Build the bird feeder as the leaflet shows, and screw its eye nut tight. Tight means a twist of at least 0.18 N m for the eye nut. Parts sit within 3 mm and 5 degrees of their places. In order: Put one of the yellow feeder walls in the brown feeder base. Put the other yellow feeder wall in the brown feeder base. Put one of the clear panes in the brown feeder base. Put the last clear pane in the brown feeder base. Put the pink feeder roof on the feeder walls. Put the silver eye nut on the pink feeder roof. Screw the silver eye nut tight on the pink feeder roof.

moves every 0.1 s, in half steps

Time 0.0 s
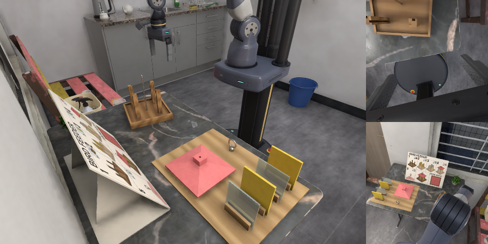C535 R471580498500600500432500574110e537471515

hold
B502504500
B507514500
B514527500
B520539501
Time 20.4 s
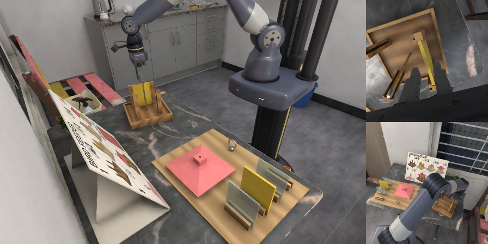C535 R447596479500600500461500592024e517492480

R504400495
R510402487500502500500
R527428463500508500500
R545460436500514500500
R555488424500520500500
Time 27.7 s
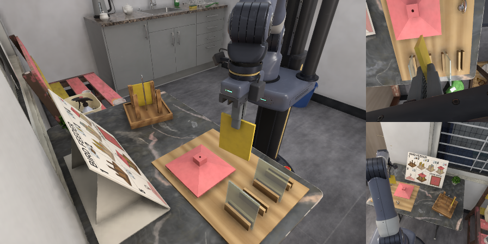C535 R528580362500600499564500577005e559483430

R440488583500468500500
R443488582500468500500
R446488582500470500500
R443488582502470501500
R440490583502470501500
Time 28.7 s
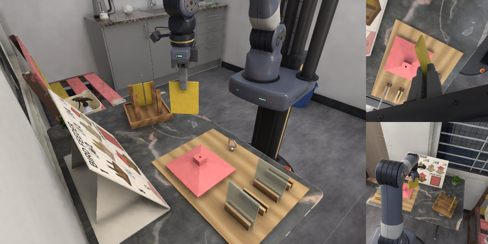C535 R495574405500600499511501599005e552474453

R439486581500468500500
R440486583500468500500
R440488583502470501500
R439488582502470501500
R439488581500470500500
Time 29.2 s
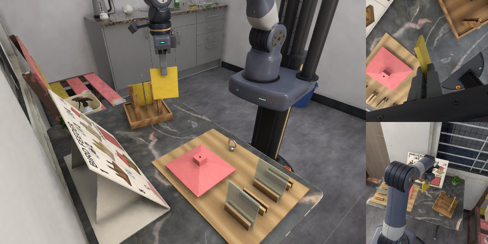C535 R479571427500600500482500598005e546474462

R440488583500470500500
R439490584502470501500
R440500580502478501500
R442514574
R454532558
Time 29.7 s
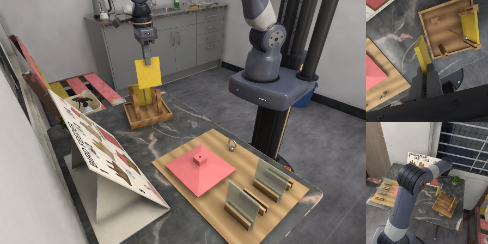C535 R462570449501600500462501592005e537477468

R468544541500498503500
R481542524
R492532514500500500500
R498518506
R499504502
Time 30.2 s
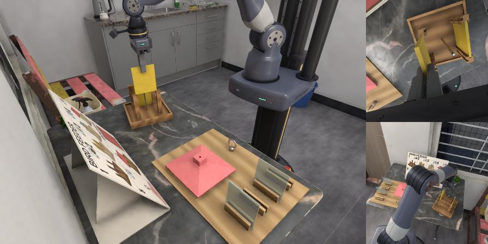C535 R457580455500600500461500592005e530481470

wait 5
R503500500
hold
R503498500
hold
hold
R500500503
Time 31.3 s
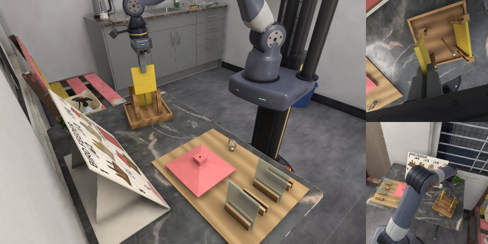C535 R457580455500600500461500592005e530481470

R501502506
hold
R503500502
hold
hold
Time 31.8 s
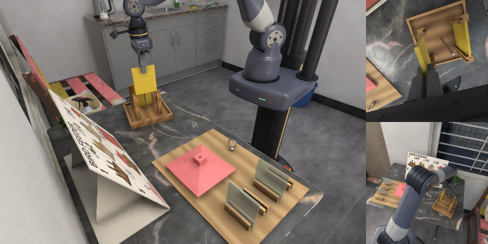C535 R457580455500600500461500592005e530481470

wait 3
R500500500
R502502501
R502504501
R502506501
R502508501
R502508501
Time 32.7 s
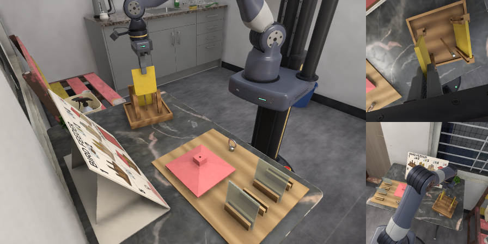C535 R457582455500600500461500592005e530482470

R502510501
R503510500
R503510500
R502510501
R502510501
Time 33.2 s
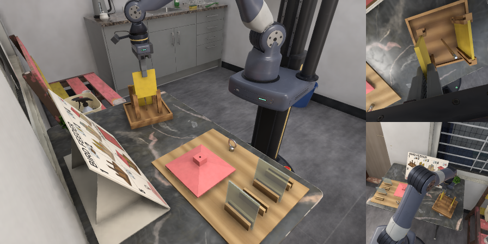C535 R457585455500600500461500592005e529483469

R502508501
R503508500
R502510501
R502510501
R502510501
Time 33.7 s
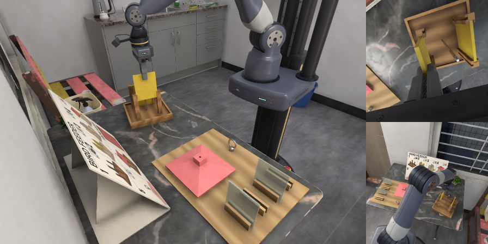C535 R457588455500600500461500592005e528484469

R503510500
R502510501
R502510501
R502510501
R502510501
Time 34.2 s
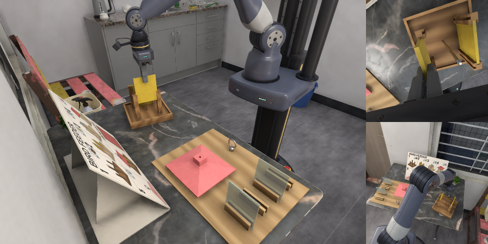C535 R457591455500600500461500592005e526485469

R502510501
R500510500
R501510498
R501510498
R502510501
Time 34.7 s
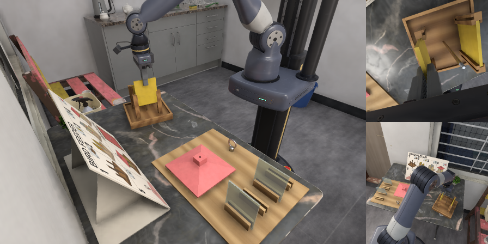C535 R457594455500600500461500592005e525486469

R502510501
R500510500
R500510500
R500510500
R502510501
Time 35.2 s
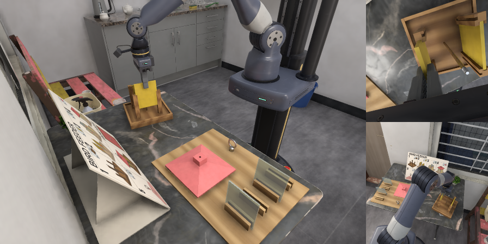C535 R457597455500600500461500592005e523487468

R502510501
R502510501
R502510501
R502510501
R500510500
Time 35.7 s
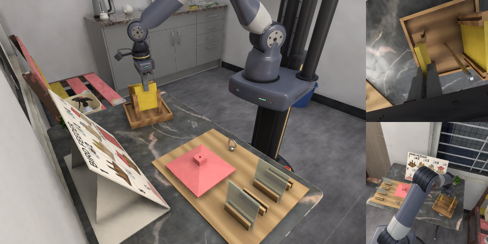C535 R457600455500600500461500592005e522488468

R500510500
R502510501
R502512501
R502512501
R503510500
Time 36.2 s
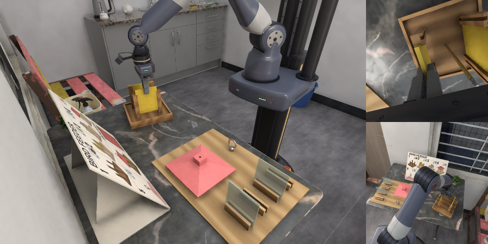C535 R457604455500600500461500592005e520490468

R503508500
R501508498
R502510501
R502510501
R503510500
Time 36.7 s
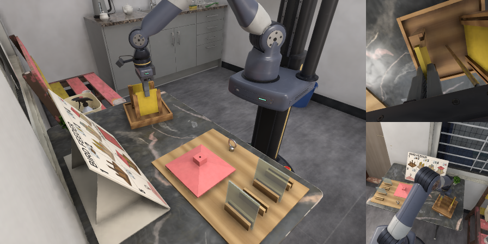C535 R457607455500600500461500592005e519491468

R503510500
R503508500
R502506501
R500504500
R500504500
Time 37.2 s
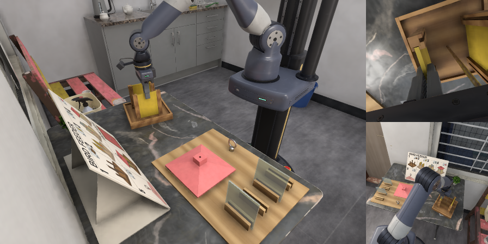C535 R457609455500600500461500592005e518492467

R500504500
hold
R502498501
hold
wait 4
R500500500500500500519
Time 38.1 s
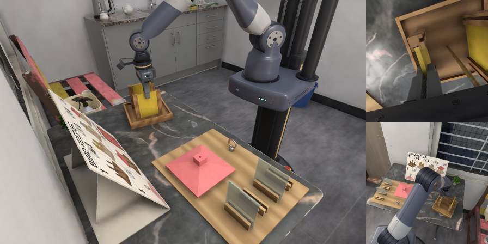C535 R457609455500600500461500592005e518492467

hold
hold
hold
hold
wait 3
R503474500
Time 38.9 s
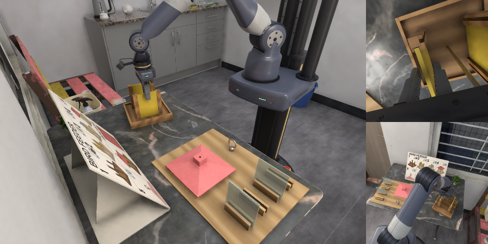C535 R457609455501600500461500592024e518492467

R504448498
R505424497
R510414490500498500500
R528428471500484500500
R548454449500470500500
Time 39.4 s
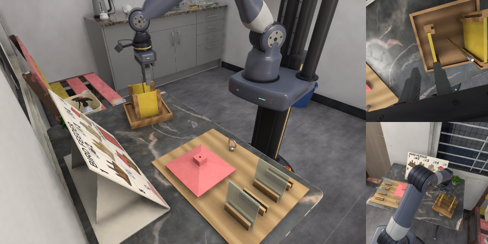C535 R461590451500600500454500589024e528484467

R562480437500464500500
R569496432500464500500
R570502430500462500500
R567502431500462500500
R567504431498464499500
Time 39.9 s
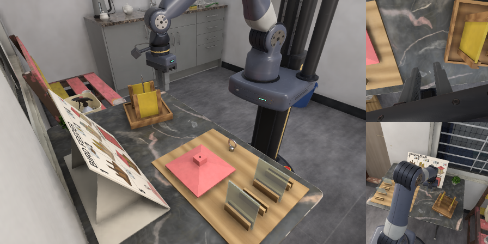C535 R479589432500600500427500568024e539478461

R568506429498464499500
R571506429500464500500
R571506429500464500500
R571506432498462499500
R570506433498462499500
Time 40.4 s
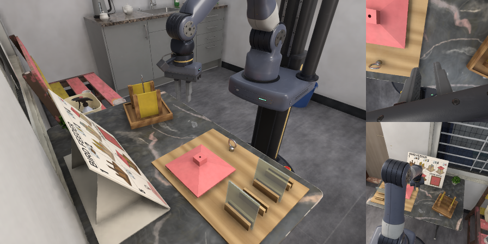C535 R498591413500600500408500539024e547476453

R569504432500464500500
R567502431500464500500
R570500430498464499500
R568500429498462499500
R564504431500464500500
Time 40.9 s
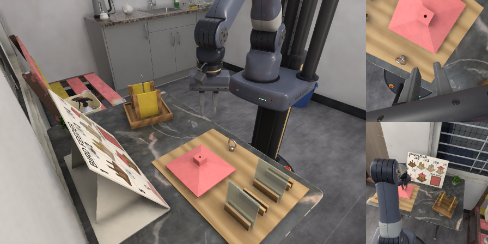C535 R517592393499600500400499505024e554476445

R563506430500464500500
R566504429498462499500
R566502432498464499500
R567502433500464497500
R566504432501464498500
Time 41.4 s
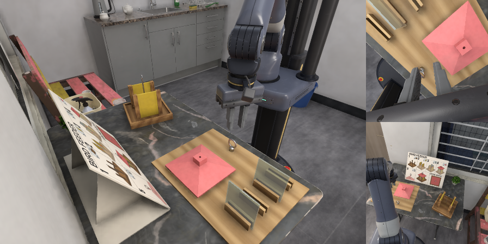C535 R535593374500600501404500471024e561480434

R563504430500462500500
R564506428498462499500
R564516431498464499500
R562526437498466499500
R548540451498474499500
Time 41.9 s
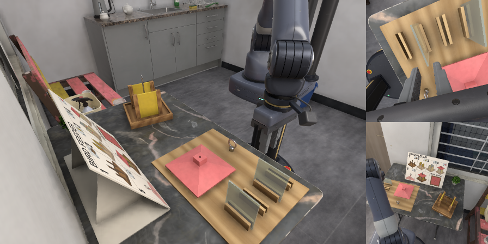C535 R552598355500600501419500441024e567487422

R532550466497486500500
R516546482497494500500
R509532492
R504516498500500500500
hold
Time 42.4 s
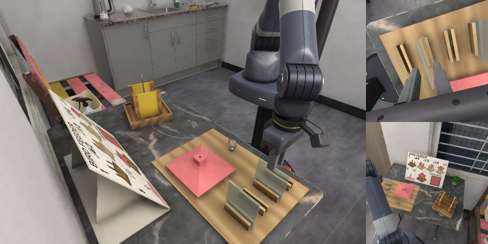C535 R555607351499600501422500437024e569493415

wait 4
R498498503
hold
R499498504
hold
hold
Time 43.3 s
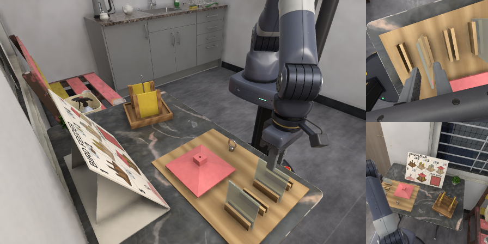C535 R555607352499600500422500437024e569493415

R498514503500500500492
R498530503
R498536503
R499530502
R500518503
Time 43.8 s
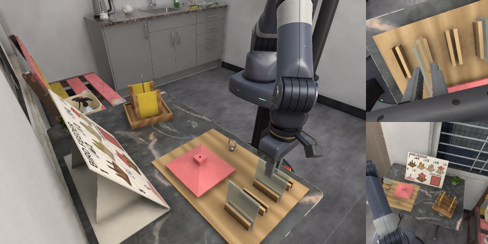C535 R555615352500600501422500437016e568497412

hold
hold
R499498502498500499484
hold
R500498503500500500500
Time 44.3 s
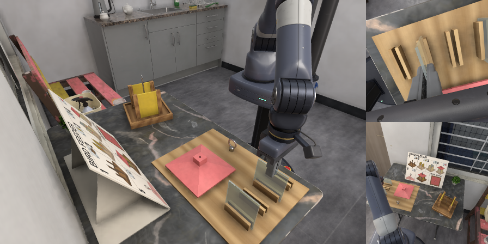C535 R555615352500600500422500437003e567497411

hold
hold
hold
R499498502
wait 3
R500474503
R500446503
R502420504
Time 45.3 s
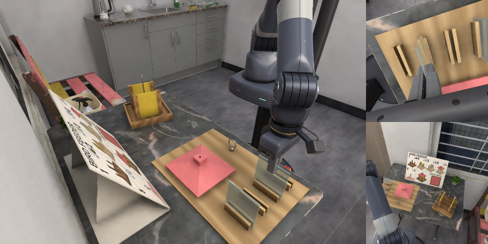C535 R555610352500600500422500437003e568494414

R498406509
R487402520
R474410536
R461434556500502500500
R450456570500504500500
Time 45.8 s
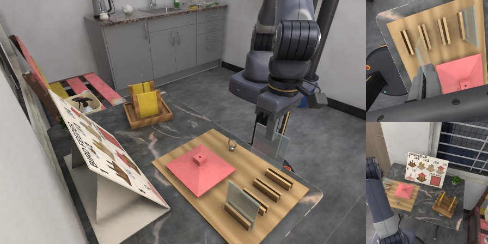C535 R550587359500600500422500438003e568482428

R441472578500506500500
R440482580500508500500
R441488581502508501500
R442488584502506501500
R440490580500506500500
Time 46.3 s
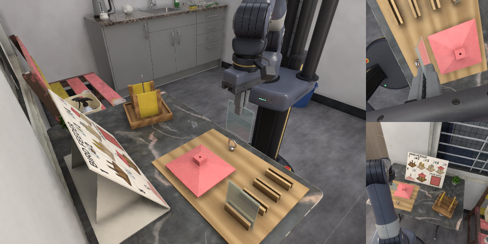C535 R534582380500600500418500443003e564474443

R437490580500508500500
R439488581502508501500
R440486583502506501500
R439486584500506500500
R439486584500508500500
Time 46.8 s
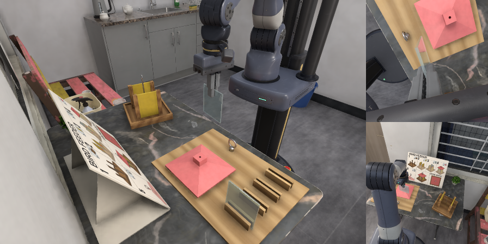C535 R517579402500600499414500448003e561471455

R437488583502508501500
R439490582502506501500
R441490581502506501500
R443488582502508501500
R443488580502508501500
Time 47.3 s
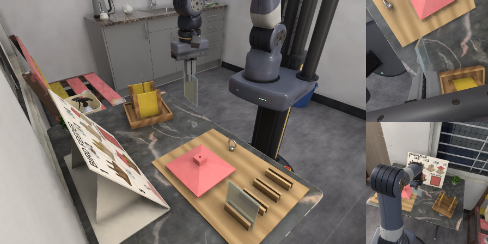C535 R501576424500600500411500454003e558469464

R440488577500508500500
R440490580500506500500
R441492581502506501500
R440490583502506501500
R440490583502506501500
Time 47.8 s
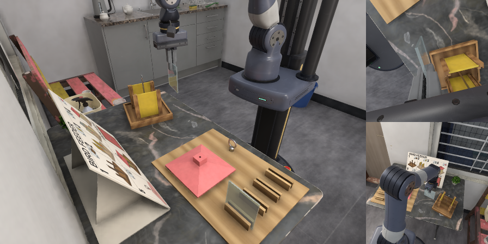C535 R485574446500600500408500460003e552470470

R440488580
R441490578
R444500578
R446510575
R457530558
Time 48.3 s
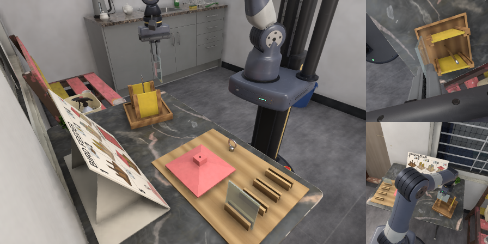C535 R469573467500600500408500461003e543474475

R472544539500500500500
R483544522
R491534511
R498520503
hold
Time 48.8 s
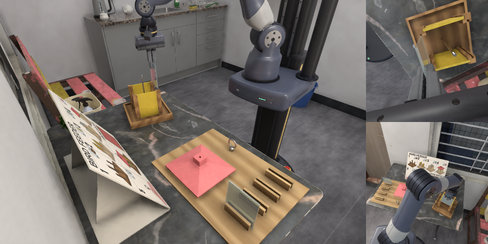C535 R464583473500600500408500461003e535478477

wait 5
R503498500
hold
hold
R501500498
hold
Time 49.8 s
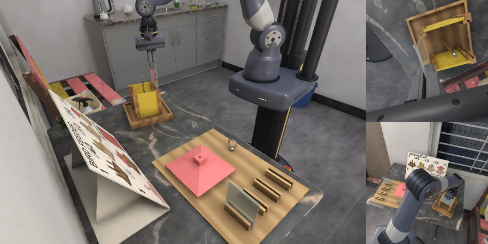C535 R464583473500600500408500461003e535478477

hold
R500500500
R498502499
R500502497
hold
hold
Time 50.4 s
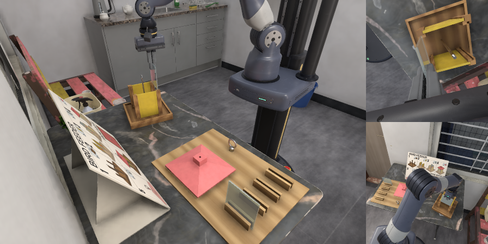C535 R464584472500600500408500461003e535478477

hold
hold
R502498501
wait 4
R500498503
hold
R500500503
hold
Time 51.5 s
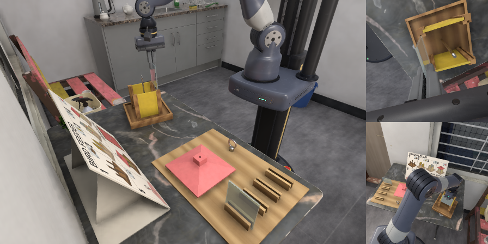C535 R464583472500600500408500461003e535478477

R500502500
R500504500
R500506500
R500506500
R500508500
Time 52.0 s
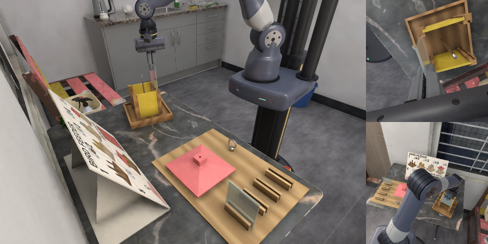C535 R464585472500600500408500461003e534479477

R500510500
hold
hold
hold
R500502500
R500506500
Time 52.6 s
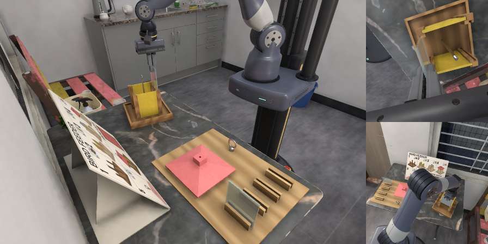C535 R464586472500600500408500461003e533479477

R502510501
R502512501
R500512500
R500512500
R500510500
